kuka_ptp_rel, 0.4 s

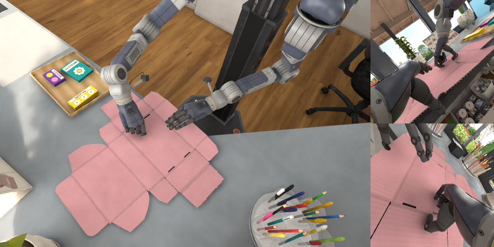R joints 30 45 -59 66 67 -70 -56, 540 -86 751, 0 1 -100, 28 96 1, 28, tips 16 18 106, 16 77 107, 6 44 74, -10 40 66, -21 39 60. L joints 2 -24 -23 110 -5 -16 -4, 421 27 788, 54 -20 -82, -77 28 -58, 96, tips 15 16 121, 21 -105 125, 4 -106 125, -13 -107 121, -28 -105 102. Torso joints 530. Base. Camera 808 282 1554, -45 -26 -86, -65 75 11

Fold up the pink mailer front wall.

R: PTP_REL {A1 0.08, A2 0.18, A3 0.08, A4 0.24, A5 0.05, A6 -0.31, A7 0.21}
R: GRIP(29.5)
R: SET_thumb({thumb_x -0.4, thumb_y -0.7, thumb_z 1.2})
R: SET_index({index_x -0.7, index_y 1.1, index_z -0.1})
L: PTP_REL {A1 6.78, A2 4.84, A3 -8.55, A4 3.96, A5 -6.97, A6 -12.65, A7 6.67}
L: GRIP(91.2)
L: SET_thumb({thumb_x 1.2, thumb_y -4.0, thumb_z 1.4})
SET_torso({t1 -0.8})
